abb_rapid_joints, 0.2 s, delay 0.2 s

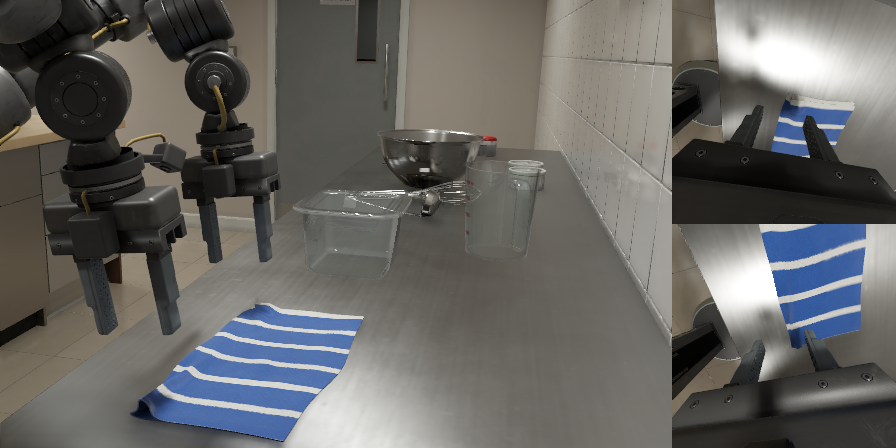R joints 124 -10 -102 101 -63 21 -63, 421 98 77, 13 10 -99, 99 -4 13, 56. L joints -37 133 46 130 -66 18 72, 431 341 76, 12 0 -99, 99 -4 12, 56. Torso joints 641. Camera 734 -473 324, -21 95 -24, 97 22 3
T_ROB_R: MoveAbsJ [124.4,-9.9,-102.0,100.8,-62.5,20.6,-63.3], vmax, fine, tool0;
T_ROB_R: g_MoveTo 56.0;
T_ROB_L: MoveAbsJ [-37.4,132.5,46.2,129.5,-65.7,17.9,72.2], vmax, fine, tool0;
T_ROB_L: g_MoveTo 56.2;
Set_torso [640.7];

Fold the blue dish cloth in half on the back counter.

T_ROB_R: MoveAbsJ [128.8,-9.2,-103.2,88.7,-64.8,32.2,-74.5], vmax, fine, tool0;
T_ROB_R: g_MoveTo 109.6;
T_ROB_L: MoveAbsJ [-34.3,138.5,46.1,116.1,-68.4,29.4,63.7], vmax, fine, tool0;
T_ROB_L: g_MoveTo 109.8;
